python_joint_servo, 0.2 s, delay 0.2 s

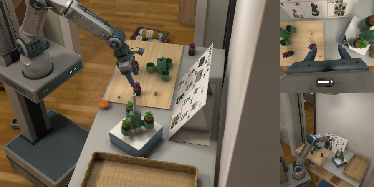R joints 11 25 31 106 -16 35 -1, 584 147 214, 27 14 -95, 48 -88 1, 72. Torso joints 505. Camera 1448 -886 1399, -45 56 -69, 80 60 -3
arm.servo_j([0.185, 0.435, 0.542, 1.851, -0.276, 0.618, -0.022])
arm.gripper.move(0.072)
torso.move(0.505)

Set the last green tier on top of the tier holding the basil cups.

arm.servo_j([-0.122, 0.444, 0.441, 1.879, -0.420, 0.549, 0.413])
